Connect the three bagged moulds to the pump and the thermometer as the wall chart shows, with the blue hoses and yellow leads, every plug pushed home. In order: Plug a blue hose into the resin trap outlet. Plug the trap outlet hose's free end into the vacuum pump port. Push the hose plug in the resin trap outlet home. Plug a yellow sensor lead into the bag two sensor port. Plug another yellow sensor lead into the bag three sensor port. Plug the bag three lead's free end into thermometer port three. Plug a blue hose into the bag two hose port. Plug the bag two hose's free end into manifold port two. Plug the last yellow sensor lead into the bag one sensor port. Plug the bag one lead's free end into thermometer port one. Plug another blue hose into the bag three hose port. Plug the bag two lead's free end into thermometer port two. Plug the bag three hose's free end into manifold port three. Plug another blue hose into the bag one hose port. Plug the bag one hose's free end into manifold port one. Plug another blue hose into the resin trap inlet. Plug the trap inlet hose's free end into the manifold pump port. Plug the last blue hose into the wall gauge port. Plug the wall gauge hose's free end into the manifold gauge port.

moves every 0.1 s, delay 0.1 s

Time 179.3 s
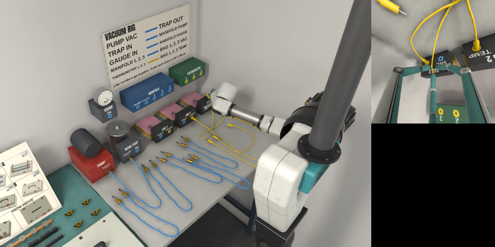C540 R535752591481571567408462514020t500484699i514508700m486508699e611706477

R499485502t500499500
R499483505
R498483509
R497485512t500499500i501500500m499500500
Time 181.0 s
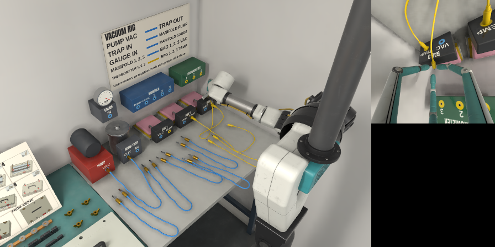C540 R532745603481571568408462513024t500482700i516509700m484509699e604701485

R500501497509497502500
R501502497510496503500
R501503497511496503500
R501505497512495504500
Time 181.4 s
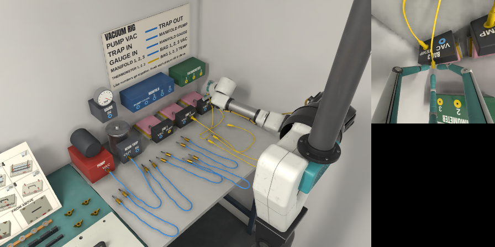C540 R532746603477564573409459506024t500482700i516509700m484509699e607703482

R501506497512495503500i499499500
R500506497510496503500t500505499i494496498m506497498
R500506497t500501500i499500500m501499500
R500505498504498501500
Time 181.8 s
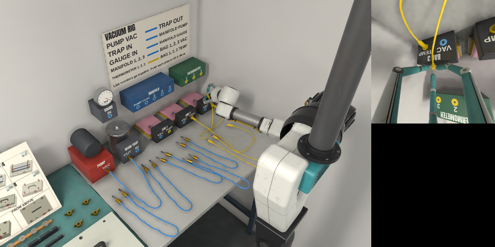C540 R532748603471554579410456497017t500484699i512507699m487508698e610707477

R501504499m498501501
hold
R500501498501500500500
Ri502499500
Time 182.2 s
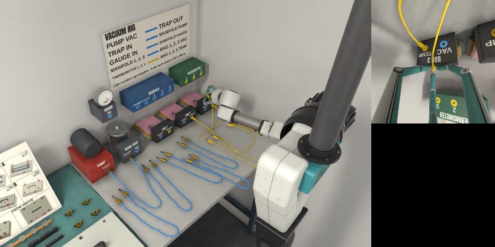C540 R532749603469551580411456494020t500484699i514509699m485508699e610708475

hold
hold
R500501499t500501500i500498500m502499500
R500501500t500503500i496497499m505498499
Rt500507498i491494497m510495497
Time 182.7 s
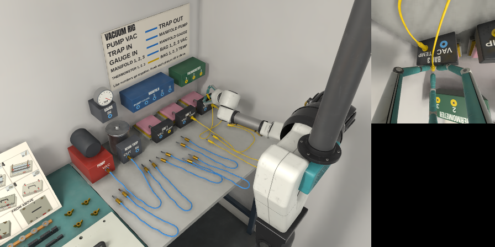C540 R532749603469551580411456494018t500485699i513509699m487508699e610709475

Rt500510497i487491495m513492495
Rt500509497m510494496
Rt500505499i494494498m502499500
hold
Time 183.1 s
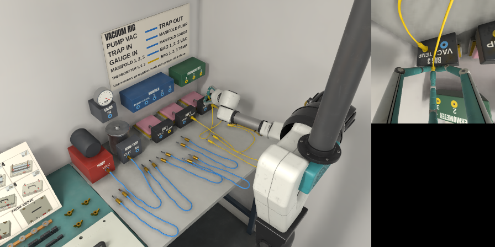C540 R532750603470551580410456494006t500489698i509507698m495503697e610709475

Ri494493498
R500499499i494493497m502499499
hold
hold
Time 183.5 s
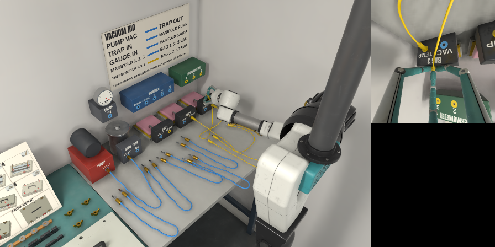C540 R532750603470551580410456494007t500489698i509507699m494504697e610709475

R499495499t500507498i492491496m504498499
R499491499t500508497i491490495m505497498
R500484499500499500500t500507498i492490496m504498499
R501479499500498500500t500505498i494492497m501500500
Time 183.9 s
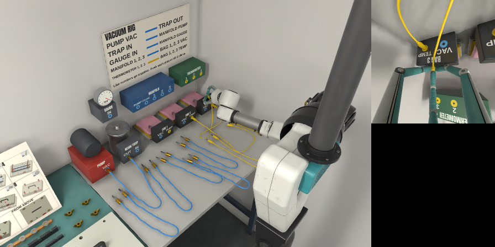C540 R532749603470551580410456494006t500489698i509506698m495503697e610708475

R502475500500493498500
R502474501500489496500
R502474503500485494500i495492497
R502475504500483494500
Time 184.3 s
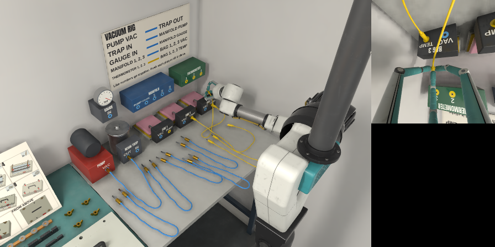C540 R532741604465552578410458487007t500488698i509506699m494503697e615705479

R502474506501483493500
R502474507500483494500t500507498i493491496m502499499
R501475508500483493500i494492497m501499500
R501476508500484494500
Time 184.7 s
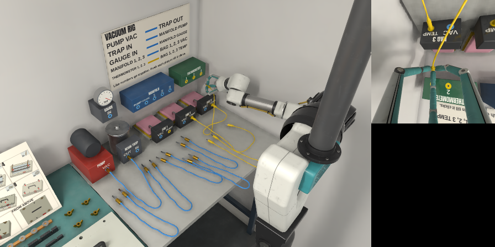C540 R532734606455555571411465470007t500488698i509506698m495503697e625693487

R499477508500486495500i493491496m502499499
R497478509500490496500t500508497i491490495m504498498
R495480509500493497500t500506499i494491497m500500499
R493483509500495498500t500506498m499500500
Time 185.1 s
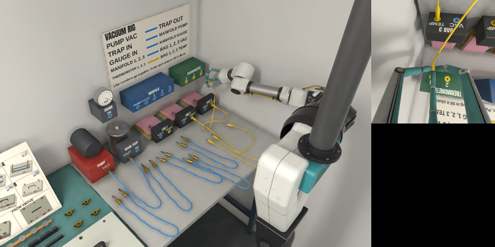C540 R531727609448557564415470457006t500488698i509506698m495503697e629681494

R493486508500496499500
R494489506500497499500
hold
hold
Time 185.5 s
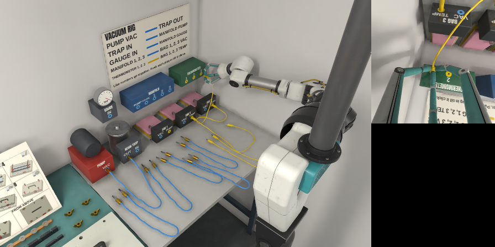C540 R529724612446558561416471453007t500488698i510506699m494503697e627676497

hold
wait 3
R499498499i493491496m500501501
R497498500
hold
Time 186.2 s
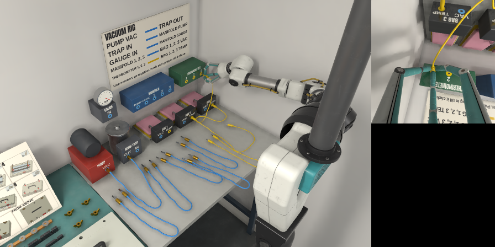C540 R529723612446558561416472453007t500488698i509506699m494503697e626675498

R497499500
R498499500
R498498501
Ri493492496m500499499
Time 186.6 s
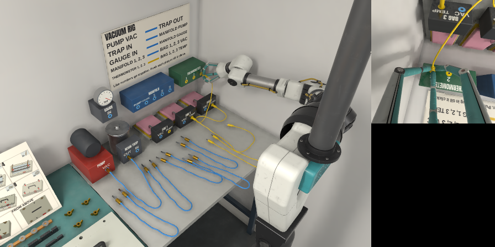C540 R528723613446558561416472453008t500488698i509506698m494504698e625676498

R498498500
hold
Rt500505499i495494498m502499500
Rt500504499i496496498m501500500
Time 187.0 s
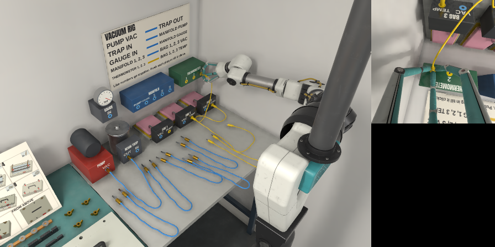C540 R527723614446558561416472453007t500488698i509506698m493503697e624676499

Ri497495499m498501501
Rt500505499i496494498m499500500
Rt500506498i494493497m503498499
R499498498t500505498i494494497m503499499
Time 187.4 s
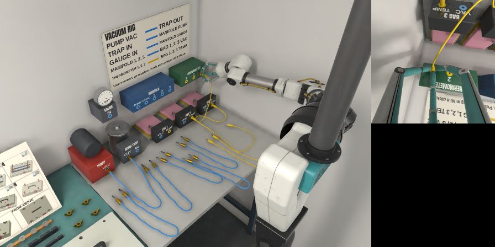C540 R527723614446558561416472453008t500488699i510506699m493504698e624676499

R499498499
R498498500t500507498i493492497m503499499
R498498500t500508498i491491496m505497498
R498498500t500509497i490490495
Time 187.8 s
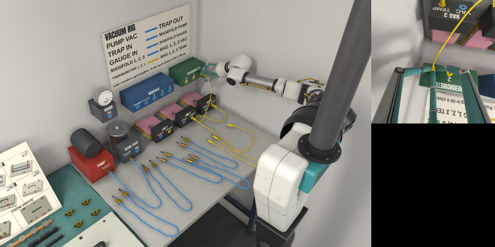C540 R527723614446558561416472453007t500488698i509506698m494503697e623676499

R498498500t501510497i488489495m507496497
Rt501512496i486489493m508495496
Rt501513495i484488492m510494495
Rm509494496
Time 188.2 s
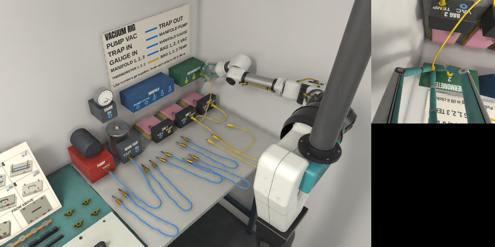C540 R527723614446558561416472453005t500488698i509505698m496502696e623676499

Rt501513496i486487493
Rt500509497i487491495m506497498
Rt500511497i485490494m507496497
Rt500510497i486491494m507496497
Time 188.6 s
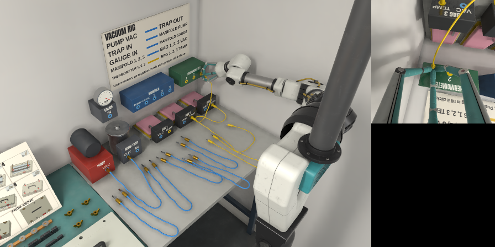C540 R527723615446558561416472453000t500491697i507505698m500500695e622676499

Rt500504499i493494497m501500500
Rt500495501i504500500m490506503
Rt500490502i509503501m485509504
Rt500490502i509503502m487508504
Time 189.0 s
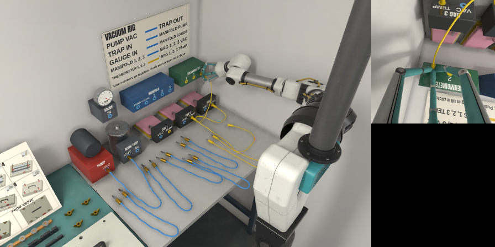C540 R527723615446558561416472453002t500491698i507506698m497502696e622676499

Ri508503502
Rt500499501i503501501
R501499497502500502500t500501500i501500500
R502501496504500504500
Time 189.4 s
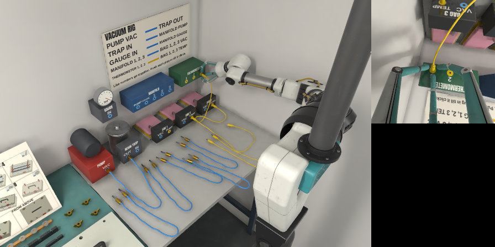C540 R527723615446558561416472453025t500481700i516509700m484509700e622676499

R503504496506500507500
R504506495508500508500
R504506495510501510500
R503506495510501509500
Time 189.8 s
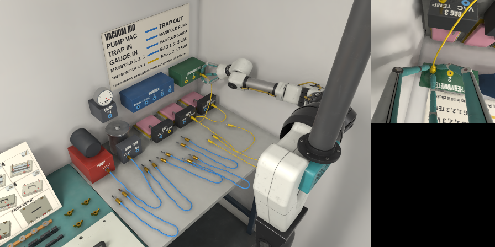C540 R527724615443552564418469452024t500482700i516509700m484509700e624680496

R502505495508501508500
R502503496506500505500
hold
hold
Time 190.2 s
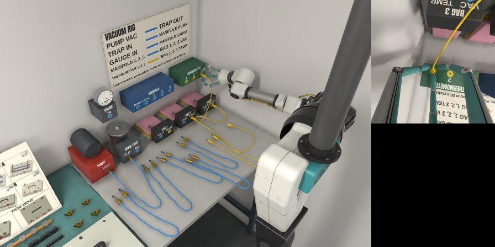C540 R528726614439540568421466449024t500482700i516509700m484509700e624689490

hold
Rt500501500i499500500m501499500
R501499497t500503499i496498499m504498499
Rt500508498i490495497m509494497
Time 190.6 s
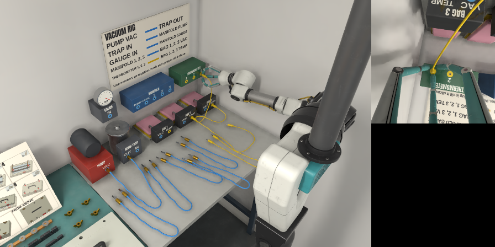C540 R528726614439539569421467449023t500483700i516509700m485509700e624690489

Rt500504500i496498500m503498500
Rt500502501i498499501m498501501
Ri499499500m502499500
Rt500506497i491495496m510494496
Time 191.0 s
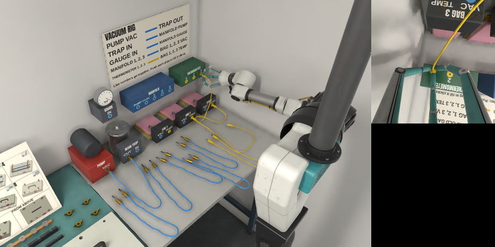C540 R528726614439539569421467449013t500488699i510506699m487507699e624690489

Rt500509496i488493494m514492494
hold
Rm513493495
Ri489494496
R500496498i490494496m512493496
R500495498
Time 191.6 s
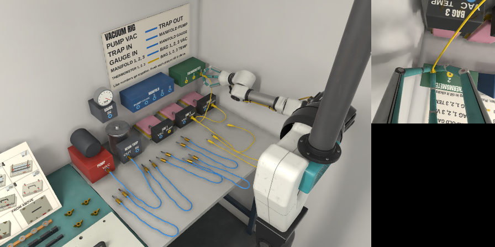C540 R528726614439539569421467449009t500490698i509505698m490506698e624690489

R500494498
hold
hold
hold
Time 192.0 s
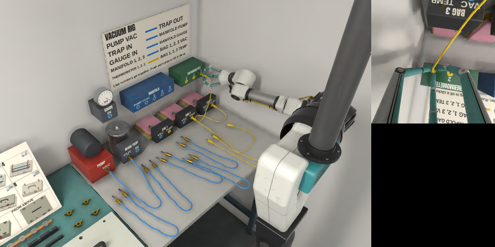C540 R528725614439539569421467449008t500490698i509505698m490506699e624690490

hold
hold
hold
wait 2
R499498498t500511496i483492493m517490492
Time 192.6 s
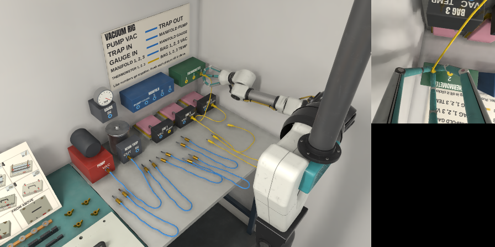C540 R528725614439539569421467449008t500490698i509505698m490506699e624690490

R498498500t500512495i482491492m518490491
R497498501
R496498502
R496498502t500514495i479490491m520488491
